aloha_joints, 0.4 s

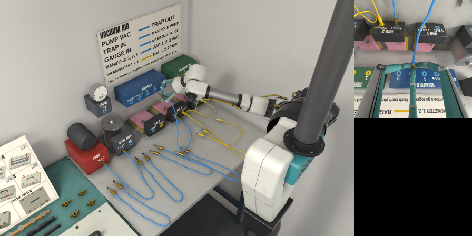R joints 32 41 -35 99 25 -64 -23, 745 -332 194, 71 -1 -71, 36 86 36, 12, tips 0 -13 199, 12 8 200, -9 5 198. Torso joints 533. Base. Camera -149 555 1101, 51 -57 -64, -74 -67 0
[0.552, 0.722, -0.613, 1.733, 0.439, -1.125, -0.404, 0.07, 0.000, -0.013, 0.199, 0.012, 0.008, 0.200, -0.009, 0.005, 0.198, 0.533, 0.000, 0.000, 0.000]

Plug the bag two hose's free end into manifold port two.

[0.599, 0.700, -0.624, 1.677, 0.453, -1.120, -0.429, 0.00, 0.000, -0.008, 0.198, 0.006, 0.001, 0.197, -0.008, 0.004, 0.198, 0.533, 0.000, 0.000, 0.000]
